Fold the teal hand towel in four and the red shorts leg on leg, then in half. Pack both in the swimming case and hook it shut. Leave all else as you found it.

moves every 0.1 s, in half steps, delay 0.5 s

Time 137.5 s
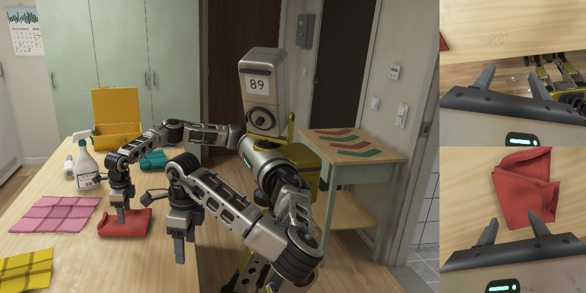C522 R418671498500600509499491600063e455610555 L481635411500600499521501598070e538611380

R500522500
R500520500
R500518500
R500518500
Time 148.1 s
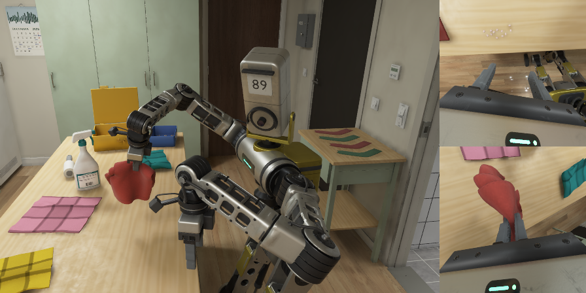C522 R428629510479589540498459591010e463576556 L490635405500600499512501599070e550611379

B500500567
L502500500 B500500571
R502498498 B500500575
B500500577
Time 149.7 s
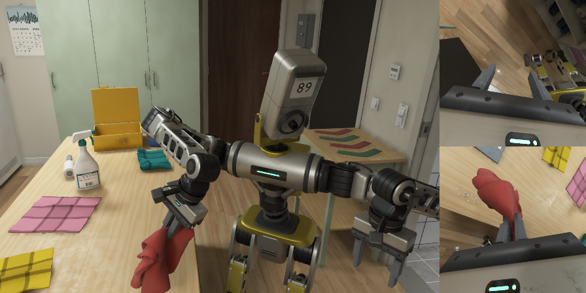C522 R473629414456589508428459556009e460576470 L594635396500600500431500572070e652611425

B500500557
B500500551
R498500502 B500500546
B500500540
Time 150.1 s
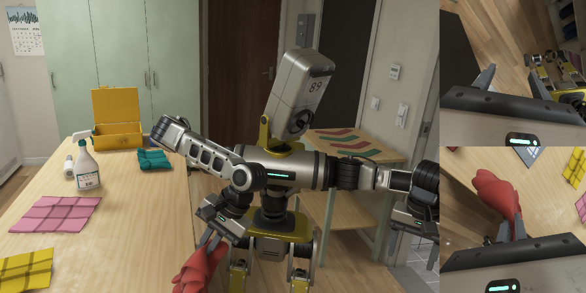C522 R497629399455589499417459539009e471576451 L618635408500600500417500555070e668611450

L498500498 B500500533
B500500526
B500500519
B500500512
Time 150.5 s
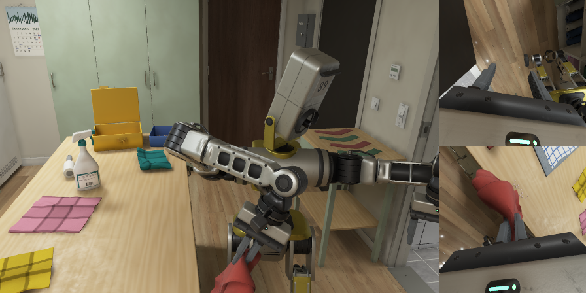C522 R515629391456589491412459525009e481576439 L634635420500600500409500541070e676611469

R498498500
B497500501
R498500500 B492500500
B487500500
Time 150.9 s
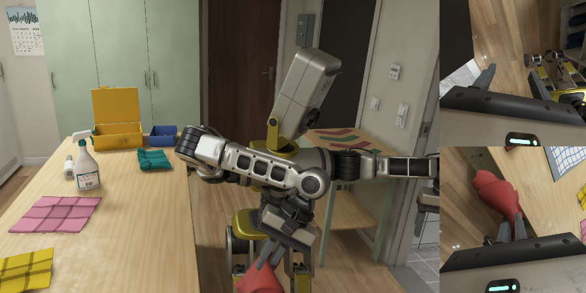C522 R525629389457589487410459518009e487576433 L641635426500600500406500533070e679611479

B481500500
B475500501
B469500501
B464500500
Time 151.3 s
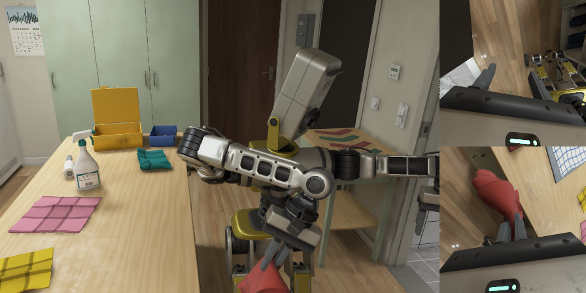C522 R526629390457589487410459517009e488576434 L641636428500600500405500532070e679611482

B459500500
B455500501
B451500501
B446500501
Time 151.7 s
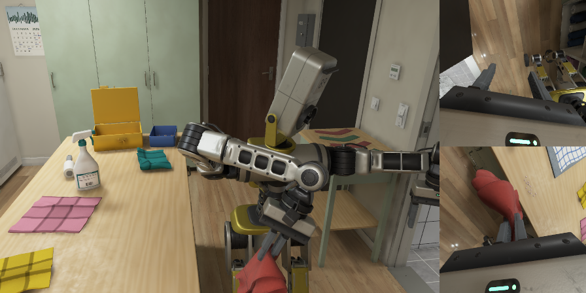C522 R525629400457589487410459517009e487576445 L641636439500600500405500532070e678611493

B442500500
B439500500
B436500501
B434500501
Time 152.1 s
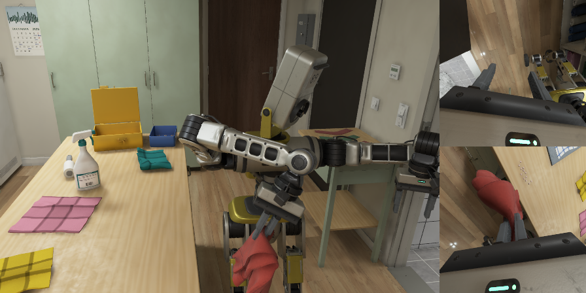C522 R524629420457589487410459516009e485576464 L639636459500600500405500532070e677611513

B432500501
B430500501
B429500501
B428500501
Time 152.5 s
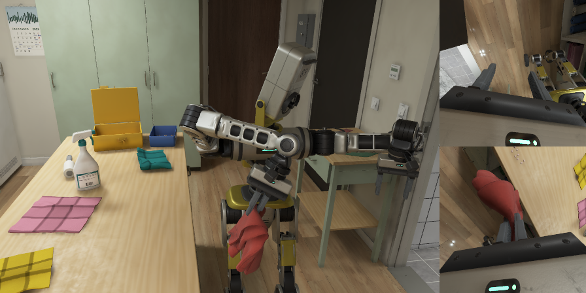C522 R522629447457589487410459516009e483576491 L637635486501600500405500532070e675611540

B428500501
B428500500
B428500500
B429500501
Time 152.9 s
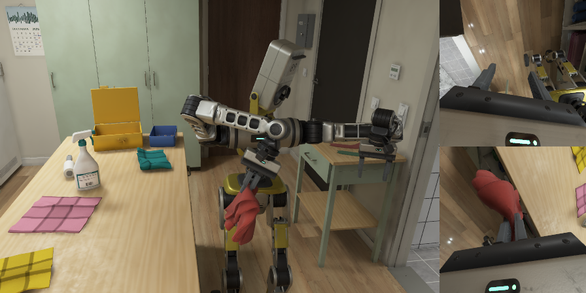C522 R519629478457589487410459516009e481576522 L634635518500600500405500532070e672611571

B432500501
B434500501
B436500501
B439500501
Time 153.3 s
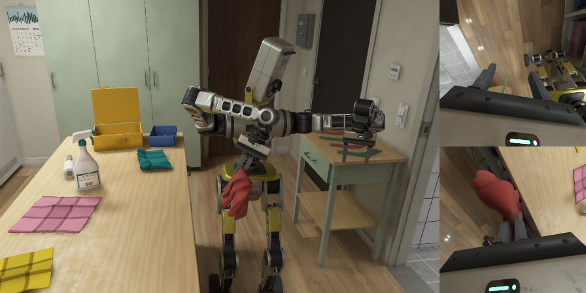C522 R516629510457589487410459516009e478576554 L632635550500600500405500532070e669611603

B443500500
B446500500
B450500501
B454500501
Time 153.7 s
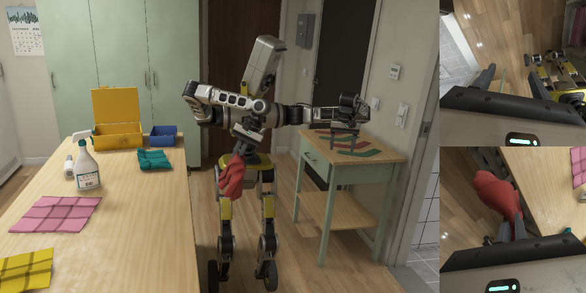C522 R514629539457589487410459516009e475576583 L629635580501600500405500531070e666611633

B459500500
B465500500
B470500501
B475500501
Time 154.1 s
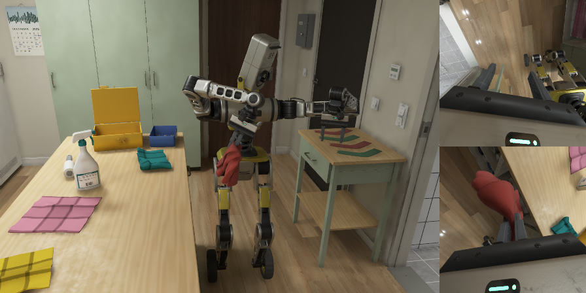C522 R512629564457589486410459516009e473576607 L627635604501600500405501531070e664611658

B480500500
B486500500
B492500500
B497500499
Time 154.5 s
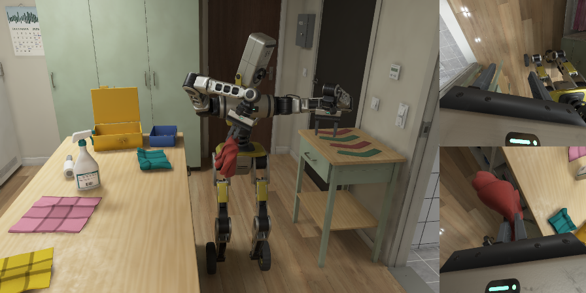C522 R511629580457589486410459515009e472576623 L626635620501600500405501531070e663611674

B500500493
B501500483
L498500500 B500500472
R498500502 B499500462
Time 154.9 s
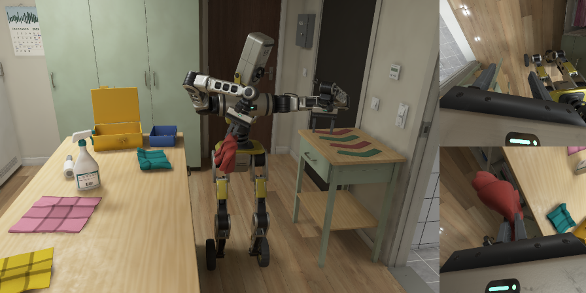C522 R510629587457589486410459515009e471576630 L625635627501600500405501531070e662611681

L498500500 B499500454
R498498500 B500500446
L498500498 B500500438
R498500500 B500500432
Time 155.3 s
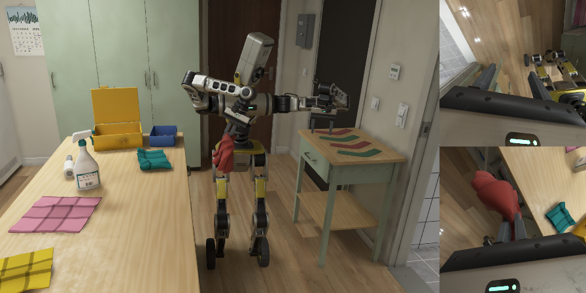C522 R504629587457589489411459520009e467576633 L621636622500600500406500535070e661611674

R498500502500502500500 B500500427
B500500424
B500500423
B500500423
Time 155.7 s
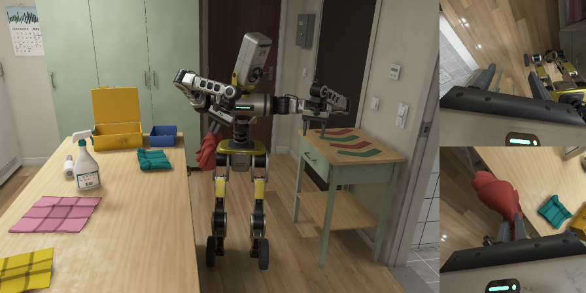C522 R485629594455589496415459534009e456576645 L605636609500600500414500550070e653611654

B500500424
B500500426
B500500430
B500500435
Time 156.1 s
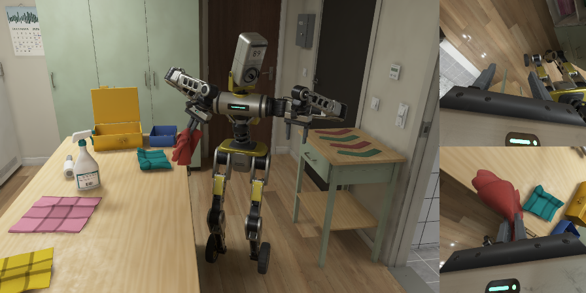C522 R459629609456590506425460553009e443576665 L581636596500600500428500569070e637611628

R502498500 B500500442
B500500450
B500500458
B500500468
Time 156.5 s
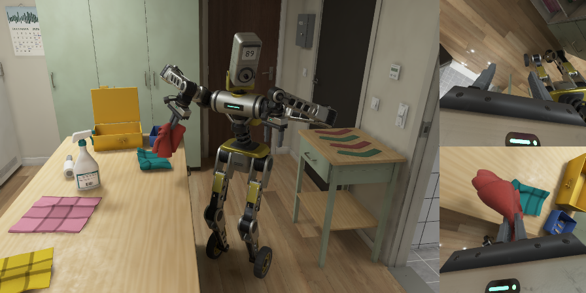C522 R439629629459590516439460569009e436576687 L554635588501600500445500584070e616611607

R500500498 L502500500 B500500478
B500500489
R502500498
R502498498 L502500498
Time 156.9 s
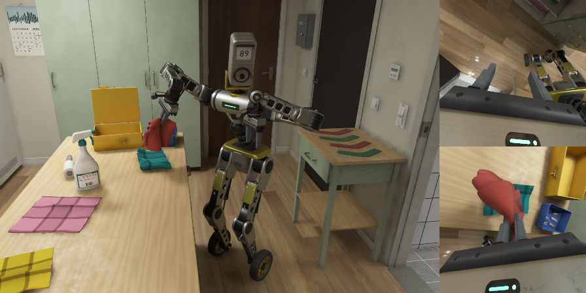C522 R428629645462590523451460577009e434576703 L534635586500600500459500591070e599611595

hold
hold
hold
hold
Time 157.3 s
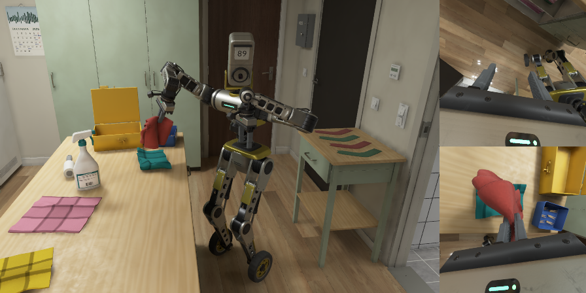C522 R425629649463590524455459579009e434576707 L529635587500600500463501593070e594611592

hold
hold
hold
hold
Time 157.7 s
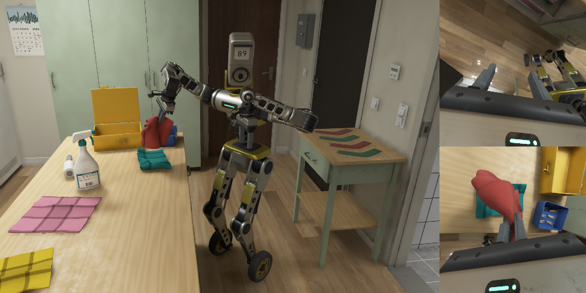C522 R425629649463590524454459579009e434576707 L530635586500600500463500593070e595611592

hold
hold
hold
hold
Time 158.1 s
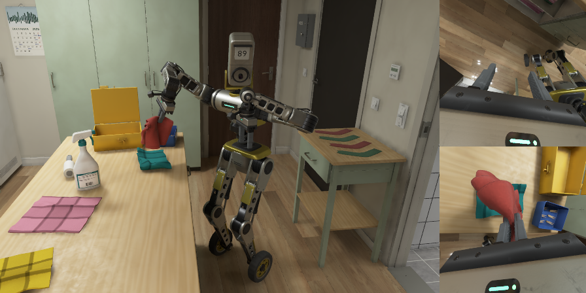C522 R425629649463589524454459579009e434576707 L530635586500600500463500593070e595611592

hold
hold
hold
R477494522500506502500
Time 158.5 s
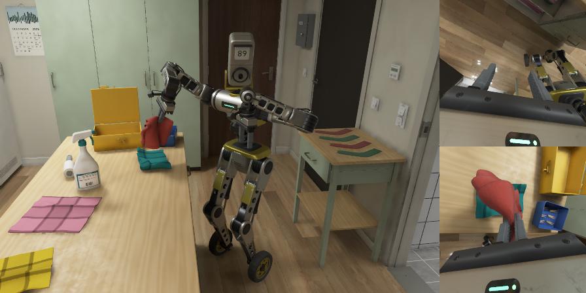C522 R425629649463589524454459579009e434576707 L530635586500600500463500593070e595611592

R453486544499510504500
R443484552499512504500
R445486552499512506500
R447486551499512506500
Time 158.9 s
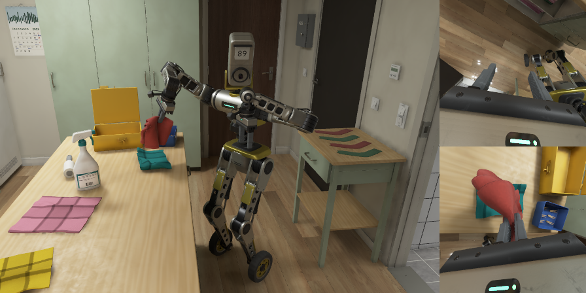C522 R425629649463589524454459579009e434576707 L530635586500600500463500593070e595611592

R447486551499512506500
R447488551499510504500e489498545
R449488551499510504500e491498545
R450488549499508504500e491502545
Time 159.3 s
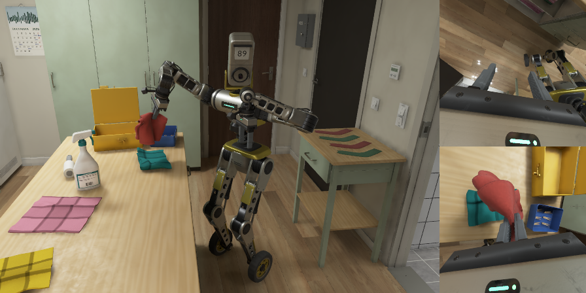C522 R414626659462589526462459583009e429576717 L530635586500600500463500593070e595611592

R450490549499508504500
R452492550499506504500
R451494552499504504500
R451496552499504504500
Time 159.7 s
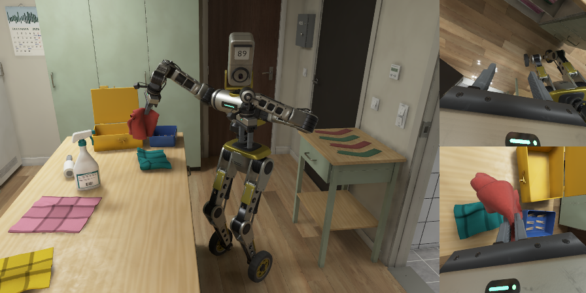C522 R402624671462588529470459586009e426576727 L530635586500600500463500593070e595611592

R452496550
R451498552500502502500
R450500556
R448500559498500502500e499512547
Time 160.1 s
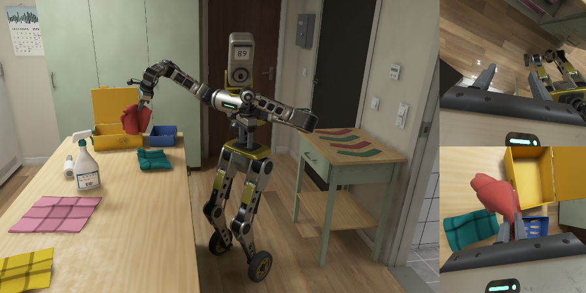C522 R391622682461587529475459588009e424578737 L530635586500600500463500593070e595611592

R445500561497500504500
R445498563
R445500563500500502500
R447500563
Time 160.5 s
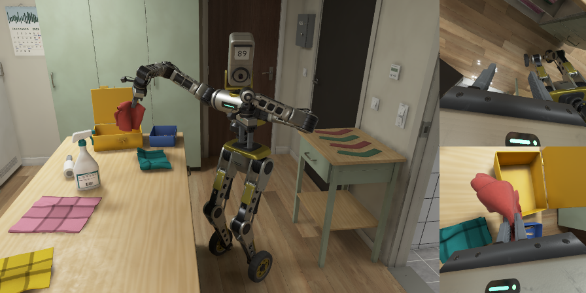C522 R380622694460587529476459588009e422582746 L530635586500600500463500593070e595611592

R449500561498500502500
R452500558
R455502552500500502500
R463502546500500502500
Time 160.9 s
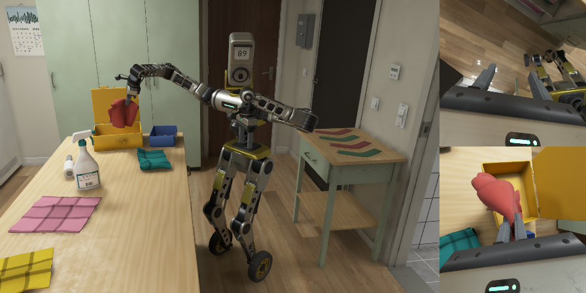C522 R368622707459587528476461589009e422586756 L530635586500600500463500593070e595611592

R470502539
R478502530498500502500
R485502524
R491506515
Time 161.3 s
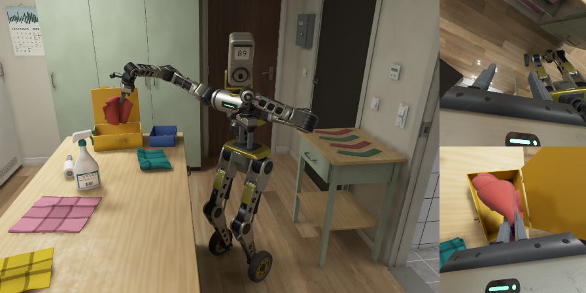C522 R357622720459587527476461589009e422590762 L530635586500600500463500593070e595611592

R496510509
R498520510498500500500
R498528508
R499534506498502498500
